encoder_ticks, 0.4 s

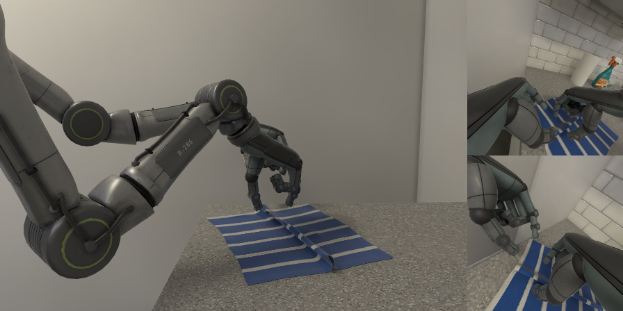R joints 15 -5 111 -16 -89 26, 621 -216 45, 4 11 -99, 91 -41 0, 32, tips 18 21 148, 18 89 149, 7 52 88, -12 48 79, -26 46 71. L joints 44 -9 55 55 -74 -8, 666 -154 94, -49 -61 -62, -78 63 0, 27, tips 18 -25 148, 18 -87 149, 7 -52 88, -12 -48 79, -25 -46 71. Torso joints 896. Camera 68 -789 309, 61 77 -20, 78 -63 -5
2221,1994,3306,1867,1035,2344,32,18,21,148,18,89,149,7,52,88,-12,48,79,-26,46,71,2550,1947,2670,2670,1206,1952,27,18,-25,148,18,-87,149,7,-52,88,-12,-48,79,-25,-46,71,896

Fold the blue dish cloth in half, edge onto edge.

2256,2062,3279,1940,1025,2357,23,18,28,147,18,84,148,7,52,88,-12,48,78,-25,46,70,2551,1947,2669,2670,1207,1951,27,18,-25,148,18,-87,149,7,-52,88,-12,-48,79,-25,-46,71,896
